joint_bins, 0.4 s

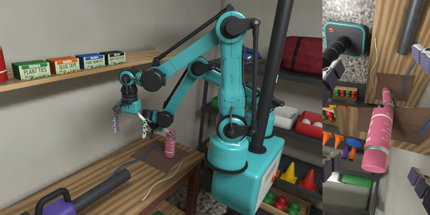R joints -29 65 152 -42 108 109, 543 -76 1089, 4 -71 -70, 100 6 0, 116. L joints 26 8 128 0 90 -96, 399 362 1306, 0 0 -100, 94 34 0, 116. Torso joints 467. Camera -270 1000 1800, 58 -73 -37, -78 -63 3

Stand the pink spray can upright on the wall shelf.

141 145 146 126 118 119 255 128 128 128 128 128 128 255 128
